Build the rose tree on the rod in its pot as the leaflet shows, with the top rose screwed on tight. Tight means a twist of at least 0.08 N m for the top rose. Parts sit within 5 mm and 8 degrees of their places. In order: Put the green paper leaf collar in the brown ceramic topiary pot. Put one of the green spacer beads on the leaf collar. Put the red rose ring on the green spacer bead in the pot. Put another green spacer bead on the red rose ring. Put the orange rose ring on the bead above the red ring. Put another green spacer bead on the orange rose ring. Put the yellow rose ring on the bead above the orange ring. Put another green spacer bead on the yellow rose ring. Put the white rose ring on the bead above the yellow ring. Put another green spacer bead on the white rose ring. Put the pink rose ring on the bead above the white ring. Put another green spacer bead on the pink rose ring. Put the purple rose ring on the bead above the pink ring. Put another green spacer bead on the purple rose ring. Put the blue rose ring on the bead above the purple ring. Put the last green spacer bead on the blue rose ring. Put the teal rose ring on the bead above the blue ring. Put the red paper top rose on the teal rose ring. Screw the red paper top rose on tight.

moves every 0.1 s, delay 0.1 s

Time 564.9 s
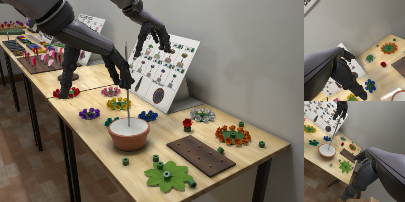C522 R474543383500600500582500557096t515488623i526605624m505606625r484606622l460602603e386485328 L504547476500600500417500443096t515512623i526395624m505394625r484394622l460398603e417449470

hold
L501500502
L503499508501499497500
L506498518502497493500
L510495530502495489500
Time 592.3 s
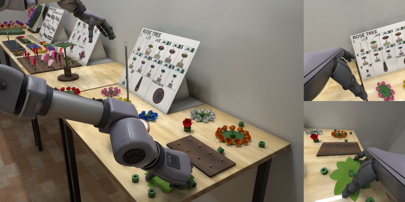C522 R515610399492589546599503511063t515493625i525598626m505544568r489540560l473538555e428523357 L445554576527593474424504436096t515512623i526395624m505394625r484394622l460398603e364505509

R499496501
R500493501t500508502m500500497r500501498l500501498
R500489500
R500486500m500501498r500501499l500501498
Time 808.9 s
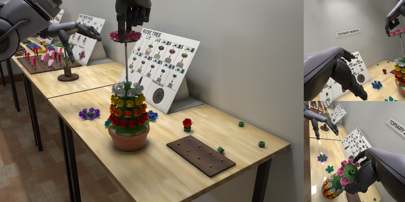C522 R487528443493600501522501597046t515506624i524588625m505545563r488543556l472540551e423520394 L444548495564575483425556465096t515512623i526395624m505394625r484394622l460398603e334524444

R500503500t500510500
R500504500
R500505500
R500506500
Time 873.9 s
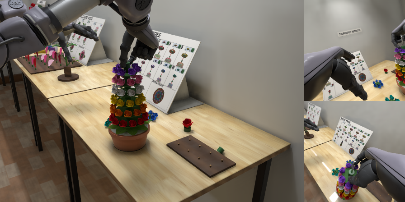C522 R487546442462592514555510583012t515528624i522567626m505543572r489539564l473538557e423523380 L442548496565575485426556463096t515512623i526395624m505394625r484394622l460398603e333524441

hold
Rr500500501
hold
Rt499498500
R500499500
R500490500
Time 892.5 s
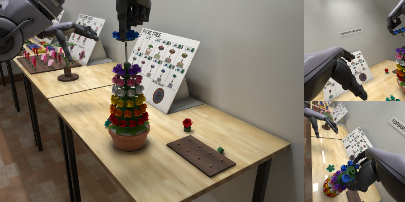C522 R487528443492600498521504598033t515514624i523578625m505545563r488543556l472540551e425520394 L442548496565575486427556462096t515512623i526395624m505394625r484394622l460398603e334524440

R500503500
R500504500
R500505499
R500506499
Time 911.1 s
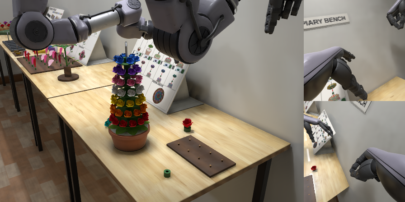C522 R574523437489599500530503595000t514544624i521552626m505545563r488543556l472540550e513519389 L529548491565575485426556463096t515512623i526395624m505394625r484394622l460398603e420524437

B455535501
B452538501
B449540501
B447541501
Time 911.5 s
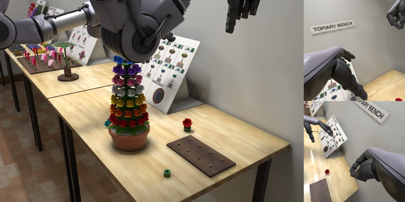C522 R543523440489599500530503595000t514544624i521552626m505545563r488543556l472540550e486519391 L498548494565575485426556462096t515512623i526395624m505394625r484394622l460398603e393524438

B447541501
B448541501
B448540501
B451538501
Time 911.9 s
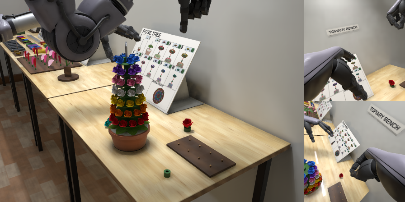C522 R517523441489599500530503595000t514544624i521552626m505545563r488543556l472540550e456519393 L472548495565575485426556462096t515512623i526395624m505394625r484394622l460398603e363524440

B455535501
B460531501
B465527501
B472523501
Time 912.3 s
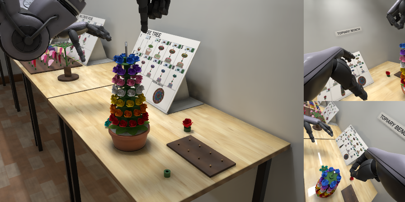C522 R494523443489599500530503595000t514544624i521552626m505545563r488543556l472540550e433519394 L448548497565575486427556462096t515512623i526395624m505394625r484394622l460398603e340524441

B479517500
B486511500
B493505500
hold
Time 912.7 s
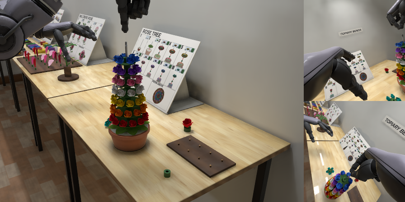C522 R485523443489599500529503596000t514544624i521552626m505545563r488543556l472540550e425519395 L439548497565575486427556462096t515512623i526395624m505394625r484394622l460398603e331524441

hold
hold
hold
R512502485500505503500
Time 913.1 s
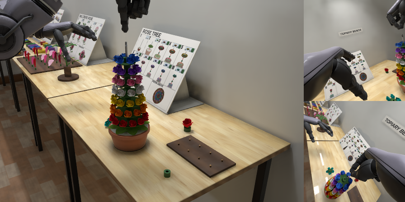C522 R485523443489599500529503596000t514544624i521552626m505545563r488543556l472540550e425519395 L440548497565575486427556462096t515512623i526395624m505394625r484394622l460398603e332524441

R526504470501511506500t502504498i500495497m500500501r500500501l500500501
R530507464501513507500t502493500i501505499m500499506r500499505l500499504
R527512467502513506500t501484500i501514500m500499509r500497507l500499506
R521523474502513505500t501482501i502515501m500501507r500499506l500499506
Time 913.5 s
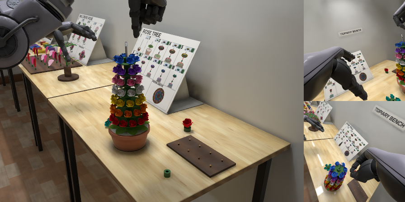C522 R498527429479598505548505588003t515534624i522560625m505544570r489541561l473539555e437519371 L440548497565575485427556462096t515512623i526395624m505394625r484394622l460398603e332525441

R516534477502512504500m500500506r500499505l500499505
R514540479502512504500t500494500r500499504
R514542479502512503500r500499503l500499502
R515542478502512503500i500501500
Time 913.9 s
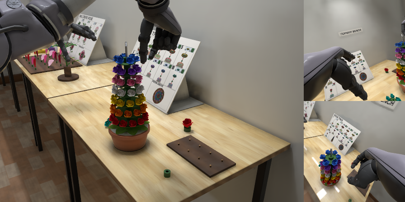C522 R504545420474596512562507578015t515525624i522568626m505544574r489540566l473538559e435519356 L440548497565575485427556462096t515512623i526395624m505394625r484394622l460398603e332525441

R514541476502512503500
R513541475502512503500
R513541477502512503500
R514540479502512503500
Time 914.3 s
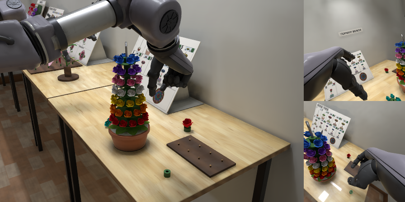C522 R510560410472594519573509567016t515525624i522568626m505544574r489540566l473538559e434518347 L440548497565575485427556462096t515512623i526395624m505394625r484394622l460398603e332525441

R514540480502512503500
R509541485
R504544491500503500500
R502546495
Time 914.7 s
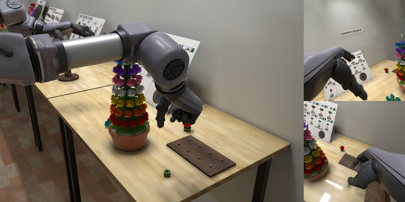C522 R514578404471593524580510559016t515525624i522568626m505544574r489540566l473538559e434518348 L440548497565575486427556462096t515512623i526395624m505394625r484394622l460398603e332524441

R502545495
R501542496
R500539497
R500532499
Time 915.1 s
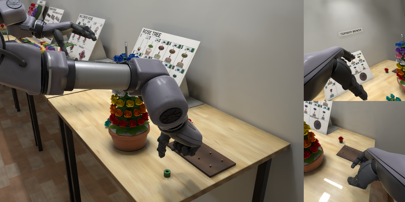C522 R514599402471593524580510559016t515525624i522568626m505544574r489540566l473538559e438518356 L440548497565575486427556462096t515512623i526395624m505394625r484394622l460398603e332524441

R500523499
R500517500
R500513500
R500507500
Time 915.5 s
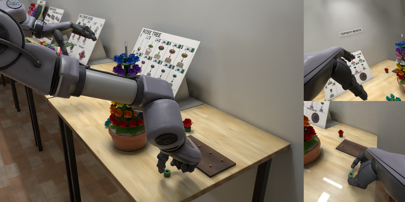C522 R514606402471593524580510559016t515525624i522568626m505544574r489540566l473538559e442516361 L440548497565575486427556462096t515512623i526395624m505394625r484394622l460398603e332524441

R500502500
hold
hold
hold
hold
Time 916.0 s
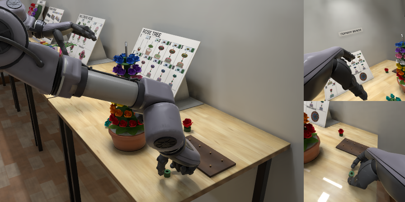C522 R514606402472593524581510558016t515525624i522568626m505544574r489540566l473538559e442516362 L440548497565575486427556462096t515512623i526395624m505394625r484394622l460398603e332524441

hold
R501500499
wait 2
R500500500
hold
R500501500
R501503500
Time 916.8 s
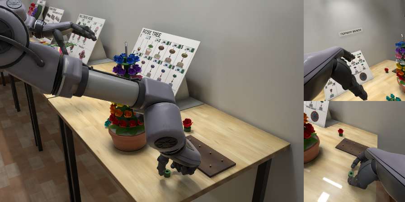C522 R515606402472593524581510558016t515525624i522568626m505544574r489540566l473538559e443516362 L440548497565575486427556462096t515512623i526395624m505394625r484394622l460398603e332524441

R501504500
R500504500
hold
R500501499
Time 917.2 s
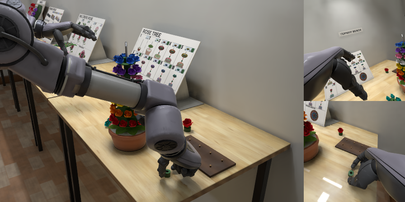C522 R515608402471593524581510558016t515525624i522568626m505544574r489540566l473538559e444515363 L440548497565575486427556462096t515512623i526395624m505394625r484394622l460398603e332524441

hold
hold
hold
R500501501
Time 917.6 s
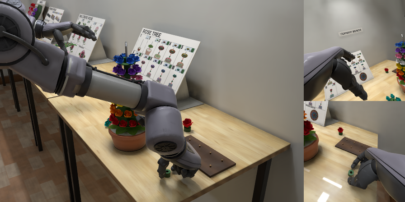C522 R515608401472593524581510558016t515525624i522568626m505544574r489540566l473538559e444515363 L440548497565575486427556462096t515512623i526395624m505394625r484394622l460398603e332524441

R499502501
hold
hold
hold
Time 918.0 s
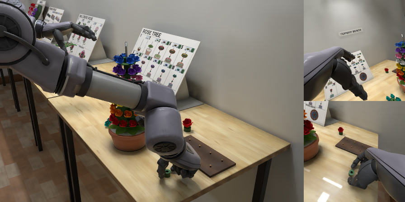C522 R514609402471593524581510558016t515525624i522568626m505544574r489540566l473538559e444515364 L440548497565575486427556462096t515512623i526395624m505394625r484394622l460398603e332524441

hold
Rt500503500i500496500
Rt500505500i500495500
Ri500495500
Rt500504500i500494500
Rt500503500i500494500
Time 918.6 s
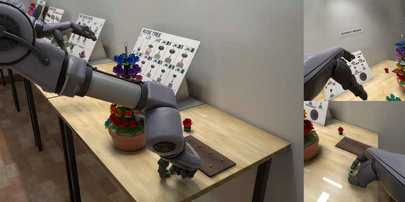C522 R514609402471593524581510558009t515530624i522563626m505544574r489540566l473538559e444515364 L440548497565575486427556462096t515512623i526395624m505394625r484394622l460398603e332524441

Rt500503500i500494500
Rt500504500i500494500
Rt500502499i500496498
Rt501507498i500493497m500500498r500500498l500500498
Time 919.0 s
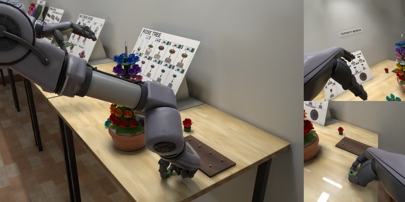C522 R515608402472593524581510558005t515531625i521558627m505544574r489540566l473538559e444515364 L440548497565575486427556462096t515512623i526395624m505394625r484394622l460398603e332524441

Rt501509497i499492496m500500497r500500497
Rm500500497l500500497
Rm500500497r500500497
Rt502508498m500500497r500500497l500500498
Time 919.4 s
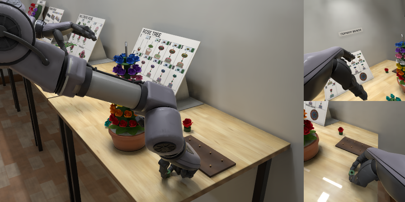C522 R514609402471593524581510558003t514532624i521558625m505544571r489540563l473538557e444515364 L440548497565575486427556462096t515512623i526395624m505394625r484394622l460398603e332525441

Rm500500497l500500498
Rm500500497r500500497l500500498
hold
Rt503508498m500500497r500501497l500501498
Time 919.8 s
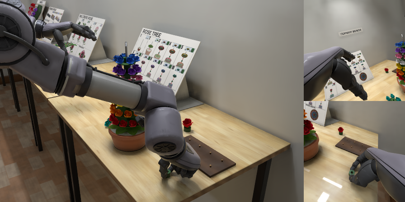C522 R514609402472593524581510558003t514532624i521558625m505544567r489540559l473538554e444515364 L440548497565575486427556462096t515512623i526395624m505394625r484394622l460398603e332524441

hold
Rm500500497r500501498l500501498
hold
hold
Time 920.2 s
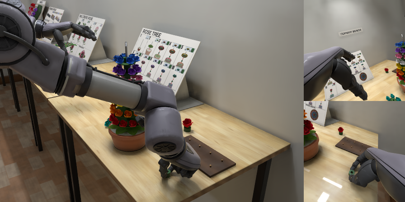C522 R514609402472593524581510558004t515532624i521558625m505544563r488541557l473539552e444515364 L440548497565575486427556462096t515512623i526395624m505394625r484394622l460398603e332524441

R500497500m500501499r500501499l500501499
R500493500
R500488500
R499482501500499500500
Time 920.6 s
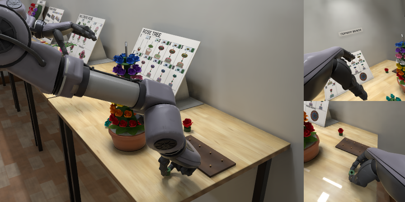C522 R514604402472593524580510559004t515532624i521558625m505545563r488542556l472540551e442516361 L440548497565575485427556462096t515512623i526395624m505394625r484394622l460398603e332525441

R497473504500497500500
R496465507500496500500
R496460509500495500500
R495457510501494501500
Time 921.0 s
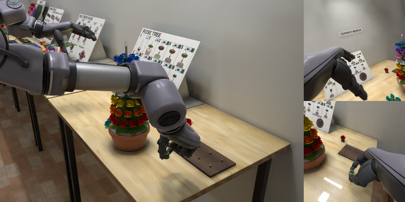C522 R513588405471593521577509564004t515532624i521558625m505545563r488542556l472540551e436518354 L440548497565575485427556462096t515512623i526395624m505394625r484394622l460398603e332525441

R495454511501494501500
R495455510500494500500
R494456510500494501500
R494457510501494501500
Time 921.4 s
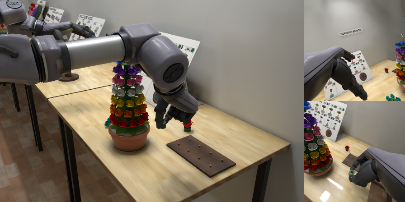C522 R510571408469593519571510569004t515532624i521558625m505545563r488542556l472540551e435518349 L440548497565575485427556462096t515512623i526395624m505394625r484394622l460398603e332525441

R495457511501494501500
R495457512500494501500
R493458512500494501500
R490459512501494501500
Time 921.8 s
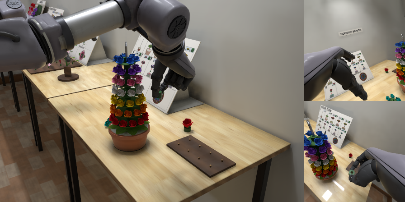C522 R508552413467593516565510575004t515532624i521558625m505545563r488542556l472540551e438516348 L440548497565575486427556462096t515512623i526395624m505394625r484394622l460398603e332525441

R487462518501494501500
R485465527500495500500
R482467531500496500500
R480467531500496501500
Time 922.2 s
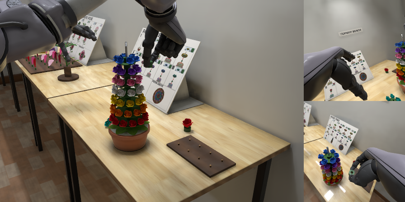C522 R499534425466593514559509580004t515532624i521558625m505545563r488542556l472540551e439518356 L440548497565575486427556462096t515512623i526395624m505394625r484394622l460398603e332524441

R480468529500496501500
R480468529500497500500
R483480526500498500500
R486493522
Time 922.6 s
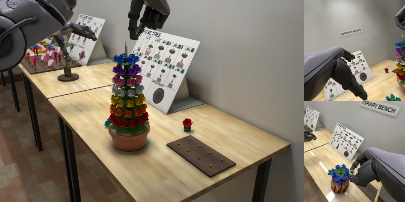C522 R492524436466593513556509582004t515532624i521558625m505545563r488542556l472540551e436519374 L440548497565575486427556462096t515512623i526395624m505394625r484394622l460398603e332524441

R487501518
R488504515
R492507509
R496509504
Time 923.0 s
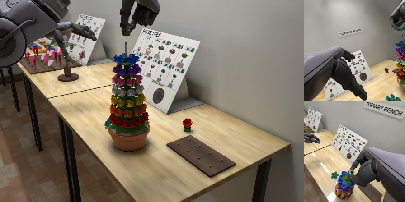C522 R487525442465593513556509582004t515532624i521558625m505545563r488542556l472540551e430520384 L440548497565575486427556462096t515512623i526395624m505394625r484394622l460398603e332524441

hold
R500502500
hold
hold
R500501501
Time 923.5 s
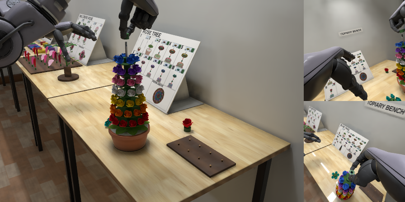C522 R487527442465593513556509583004t515532624i521558625m505545563r488542556l472540551e429521384 L440548497565575486427556462096t515512623i526395624m505394625r484394622l460398603e332524441

R500502502
R500502502
R501502501
R501502500
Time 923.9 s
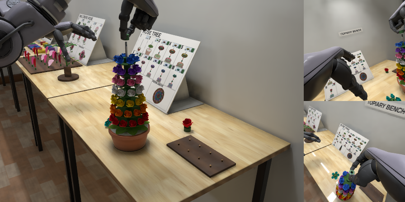C522 R487528443465593513556509583004t515532624i521558625m505545563r488542556l472540551e428521385 L440548497565575486427556462096t515512623i526395624m505394625r484394622l460398603e332524441

hold
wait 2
R499500500
R498500500
R499501500
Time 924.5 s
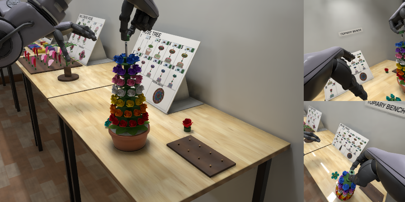C522 R487528443466593513556509583004t515532624i521558625m505545563r488542556l472540551e428521385 L440548497565575486427556462096t515512623i526395624m505394625r484394622l460398603e332524441

R500502500
R500503500
R499503500
R499503500
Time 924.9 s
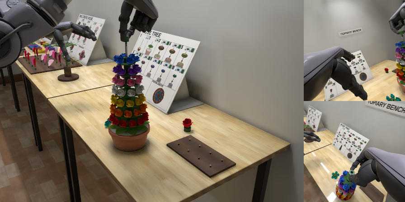C522 R487529443465593513556509583004t515532624i521558625m505545563r488542556l472540551e427521385 L440548497565575486427556462096t515512623i526395624m505394625r484394622l460398603e332524441

R499504500
R500505500
R500505500
hold
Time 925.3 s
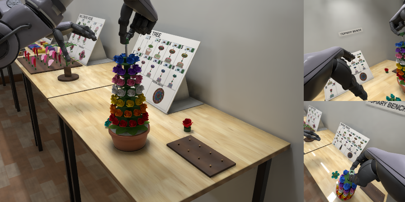C522 R487531443465593513556509583004t515532624i521558625m505545563r488542556l472540551e427521384 L440548497565575486427556462096t515512623i526395624m505394625r484394622l460398603e332524441

hold
hold
R500505500
R500510500
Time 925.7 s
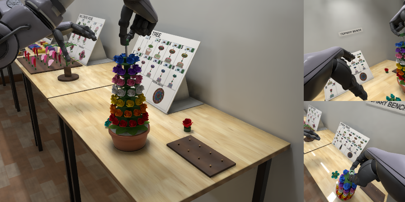C522 R487532443466593513556509583004t515532624i521558625m505545563r488542556l472540551e426521384 L440548497565575486427556462096t515512623i526395624m505394625r484394622l460398603e332524441

R500512500
R500511500
R500510500
R500510500
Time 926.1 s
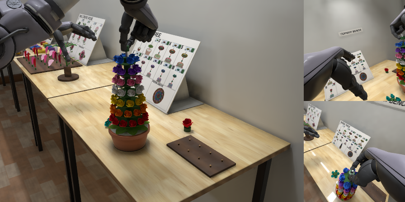C522 R487536443465593513556509583004t515532624i521558625m505545563r488542556l472540551e425522383 L440548497565575486427556462096t515512623i526395624m505394625r484394622l460398603e332524441

R500507500
hold
hold
hold
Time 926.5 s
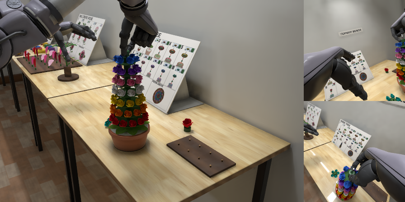C522 R487539443465593513556509583004t515532624i521558625m505545563r488542556l472540551e424522383 L440548497565575486427556462096t515512623i526395624m505394625r484394622l460398603e332524441

Rt501504499i500496499
Rt500499500i500499500
Ri500501500
Rt500499500
Rt500499500i500501500
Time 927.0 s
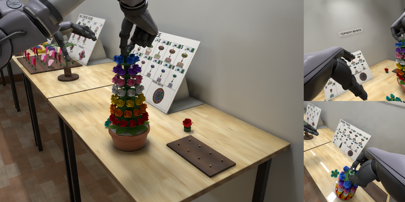C522 R487539443465593513556509583006t515531624i521559626m505545563r488542556l472540551e424522383 L440548497565575486427556462096t515512623i526395624m505394625r484394622l460398603e332524441

Rt500499500i500501500
Rt500496500i500504500
hold
Ri500505500m500499505r500499504l500499503
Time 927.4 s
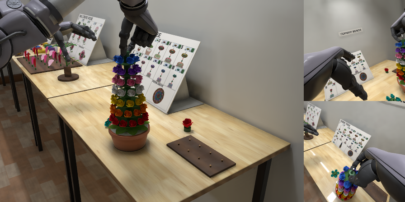C522 R487539443465593513556509583010t515529624i522562625m505545563r488542556l472540551e424522383 L440548497565575486427556462096t515512623i526395624m505394625r484394622l460398603e332524441

Rm500498507r500499505l500499504
Rm500498507r500499505l500499505
Ri500502500m500500505r500499505l500499504
hold
